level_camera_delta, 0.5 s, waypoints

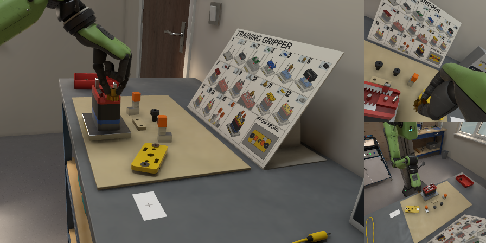R -134 197 677, 0 100 4, 100 0 9, 1, tips 15 36 125, 16 60 126, 6 44 66, -10 41 59. Base. Camera 340, 3 36 93, 100 -9 0

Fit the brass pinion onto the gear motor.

R469483585500465500499t501507498i501494498m500500500r500500500 B500500500
